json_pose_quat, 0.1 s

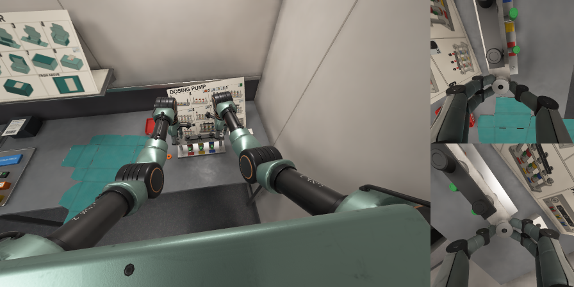R 612 -100 119, 0 0 -100, 84 -54 0, 21, tips 0 -18 145, 12 21 146, -12 20 146. L 610 124 119, 0 1 -100, -98 18 0, 21, tips 0 19 145, 12 -20 146, -12 -19 146. Base. Head -7 57. Camera 125 -9 806, 54 -7 -84, -13 -99 0
{"right": {"position": [0.612, -0.100, 0.119], "rotation": [0.002, 0.878, 0.480, -0.002], "gripper": 0.021, "thumb": [0.000, -0.018, 0.145], "index": [0.012, 0.021, 0.146], "middle": [-0.012, 0.020, 0.146]}, "left": {"position": [0.610, 0.124, 0.119], "rotation": [0.002, -0.639, 0.769, 0.003], "gripper": 0.021, "thumb": [0.000, 0.019, 0.145], "index": [0.012, -0.020, 0.146], "middle": [-0.012, -0.019, 0.146]}, "base": [0.000, 0.000, 0.000], "head": [-0.126, 0.996]}

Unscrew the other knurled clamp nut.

{"right": {"position": [0.611, -0.100, 0.119], "rotation": [0.002, 0.736, 0.677, -0.002], "gripper": 0.006, "thumb": [0.000, -0.008, 0.141], "index": [0.012, 0.012, 0.144], "middle": [-0.012, 0.012, 0.144]}, "left": {"position": [0.610, 0.123, 0.120], "rotation": [0.003, -0.805, 0.593, 0.003], "gripper": 0.006, "thumb": [0.000, 0.007, 0.141], "index": [0.012, -0.011, 0.144], "middle": [-0.012, -0.011, 0.144]}}
